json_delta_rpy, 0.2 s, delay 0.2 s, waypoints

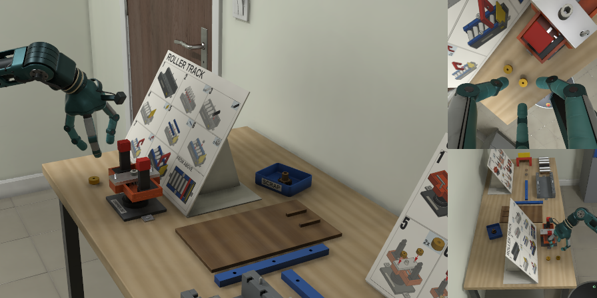R 279 -246 109, 17 -5 -98, -96 20 -18, 53, tips 0 -35 152, 30 17 152, -31 18 153. Base. Camera -615 -1254 646, 75 54 -38, 59 -81 1

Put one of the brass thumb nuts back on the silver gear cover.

{"arm": {"position": {"x": 5.1, "y": 23.6, "z": -56.0}, "rotation": {"roll": 3.1, "pitch": 10.0, "yaw": 4.2}, "thumb": {"thumb_x": 0.0, "thumb_y": -0.2, "thumb_z": 0.1}, "index": {"index_x": -0.2, "index_y": 0.1, "index_z": -0.1}, "middle": {"middle_x": 0.3, "middle_y": 0.0, "middle_z": -0.1}}}
